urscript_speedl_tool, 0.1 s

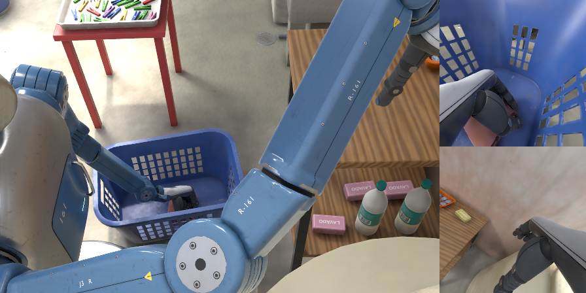R 327 602 563, 0 100 0, 100 0 -1, 136, tips 21 -16 175, 30 148 177, 6 149 178, -18 150 173, -40 147 146. L -195 1802 1039, 40 82 -41, -56 -13 -81, 14, tips 19 -33 177, 24 -72 176, 9 -64 91, -15 -60 81, -31 -59 74. Camera 1830, -4 79 62, 100 5 0

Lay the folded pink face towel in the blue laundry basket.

speedl(in_tool([0.000, 0.000, 0.000, 0.00, 0.00, 0.00]), a=5) # right
rq_move(0) # right
set_thumb([0.000, 0.000, 0.000]) # right
set_index([0.000, 0.000, 0.000]) # right
set_middle([0.000, 0.000, 0.000]) # right
set_ring([0.000, 0.000, 0.000]) # right
set_little([0.000, 0.000, 0.000]) # right
speedl(in_tool([0.035, 0.008, -0.047, 0.00, 0.00, 0.00]), a=5) # left
rq_move(228) # left
set_thumb([0.000, 0.000, 0.000]) # left
set_index([0.000, 0.000, 0.000]) # left
set_middle([0.000, 0.000, 0.000]) # left
set_ring([0.000, 0.000, 0.000]) # left
set_little([0.000, 0.000, 0.000]) # left
